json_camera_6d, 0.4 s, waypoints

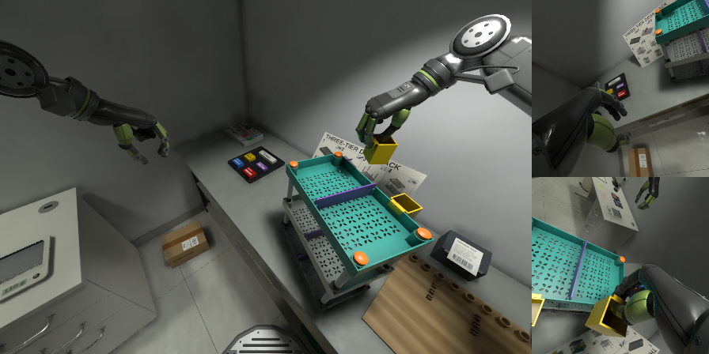R 270 -90 449, 2 69 73, -100 -3 6, 5, tips 15 35 124, 23 55 126, 7 56 125, -10 43 56, -22 41 51. L -270 -53 424, 0 73 68, -64 52 -56, 26, tips 15 -26 124, 24 -67 125, 6 -67 125, -10 -41 66, -21 -39 59. Base. Head 0 43. Camera 688, 0 -73 -68
{"right": {"position": [0.270, -0.090, 0.449], "rotation": [-0.058, 0.727, -0.684, -0.998, -0.026, 0.057], "gripper": 0.005, "thumb": [0.015, 0.035, 0.124], "index": [0.023, 0.055, 0.126], "middle": [0.007, 0.056, 0.125], "ring": [-0.010, 0.043, 0.056], "little": [-0.022, 0.041, 0.051]}, "left": {"position": [-0.270, -0.053, 0.424], "rotation": [0.768, 0.436, -0.470, -0.641, 0.525, -0.560], "gripper": 0.026, "thumb": [0.015, -0.026, 0.124], "index": [0.024, -0.067, 0.125], "middle": [0.006, -0.067, 0.125], "ring": [-0.010, -0.041, 0.066], "little": [-0.021, -0.039, 0.059]}, "base": [0.000, 0.000, 0.000], "head": [0.000, 0.749]}

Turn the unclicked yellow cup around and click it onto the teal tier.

{"right": {"position": [0.283, -0.084, 0.462], "rotation": [0.236, 0.709, -0.665, -0.972, 0.178, -0.156], "gripper": 0.000, "thumb": [0.017, 0.051, 0.118], "index": [0.022, 0.046, 0.123], "middle": [0.006, 0.049, 0.122], "ring": [-0.010, 0.044, 0.055], "little": [-0.021, 0.041, 0.051]}, "left": {"position": [-0.270, -0.053, 0.424], "rotation": [0.767, 0.435, -0.471, -0.641, 0.525, -0.560], "gripper": 0.027, "thumb": [0.015, -0.026, 0.124], "index": [0.025, -0.068, 0.125], "middle": [0.006, -0.067, 0.125], "ring": [-0.010, -0.041, 0.065], "little": [-0.020, -0.039, 0.059]}, "base": [0.000, 0.000, 0.000], "head": [0.002, 0.749]}
